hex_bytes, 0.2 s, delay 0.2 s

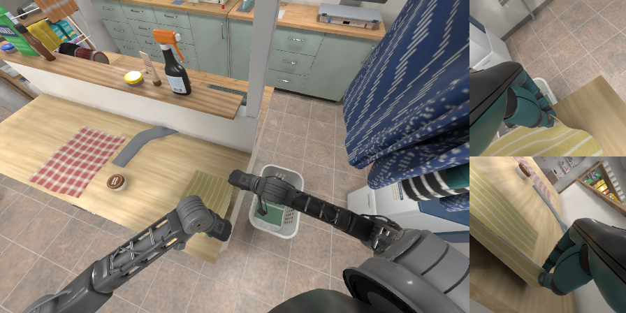R -1 658 248, -17 91 37, -90 -30 31, 0, tips 16 40 123, 17 54 124, 7 45 62, -10 43 56. L -75 649 48, -29 95 11, -90 -31 31, 0, tips 10 -44 125, 17 -50 125, 6 -45 63, -11 -43 56. Base. Camera 722, 0 87 50, 100 0 0

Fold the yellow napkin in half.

7FE9377BD95880479BFF680080080080080080080080080080080080081D93B7C8968804805FFF7F98188018037F480A800800800800800800800800800
